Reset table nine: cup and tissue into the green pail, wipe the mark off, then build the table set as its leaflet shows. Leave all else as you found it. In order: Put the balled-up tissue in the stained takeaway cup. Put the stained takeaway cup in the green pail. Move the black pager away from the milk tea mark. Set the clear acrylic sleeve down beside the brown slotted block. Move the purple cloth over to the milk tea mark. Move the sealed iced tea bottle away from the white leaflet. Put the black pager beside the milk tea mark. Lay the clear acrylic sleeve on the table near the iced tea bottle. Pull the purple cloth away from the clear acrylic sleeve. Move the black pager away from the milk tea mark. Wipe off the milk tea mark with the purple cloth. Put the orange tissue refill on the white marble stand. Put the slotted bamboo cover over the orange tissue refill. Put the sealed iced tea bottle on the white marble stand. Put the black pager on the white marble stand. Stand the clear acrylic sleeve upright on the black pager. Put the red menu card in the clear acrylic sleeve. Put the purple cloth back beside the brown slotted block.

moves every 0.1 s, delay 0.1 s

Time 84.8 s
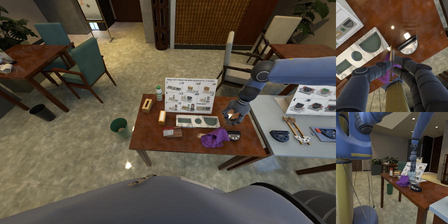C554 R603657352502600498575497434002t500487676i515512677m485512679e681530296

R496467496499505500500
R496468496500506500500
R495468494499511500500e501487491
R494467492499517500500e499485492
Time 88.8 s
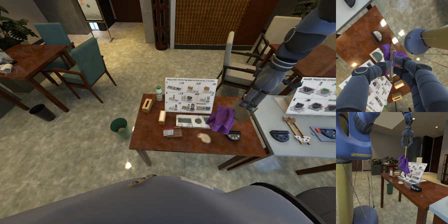C554 R591596333497600498433497426002t500487676i515512677m485512679e681499275

R490503497500523500500e498494498
R488504496500529500500e500501501
R488505495500532500500e501504503
R487505496500533500500e501503504
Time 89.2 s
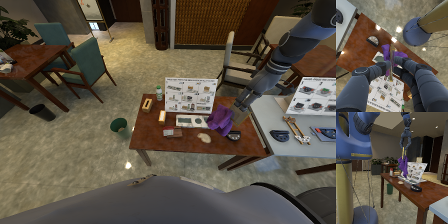C554 R588598332497600499413497450002t500487676i515512677m485512679e679495276

R487505496500534501500e500504503
R487505495500532500500e500503504
R491503496500521500500e501503502
R495500498500509500500
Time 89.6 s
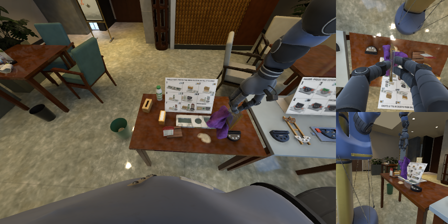C554 R582601331497600500400497502002t500487676i515512677m485512679e677494279

R498499499500505501500
R498499499501504501500
R498499499501504500500
R497499499500504500500
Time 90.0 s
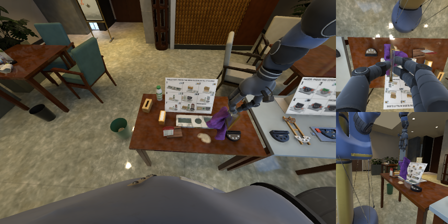C554 R582602331496600501401496510002t500487676i515512677m485512679e678494279

R496499499500503500500
R497499498500503500500
R498500498500504500500
R498500498500504500500
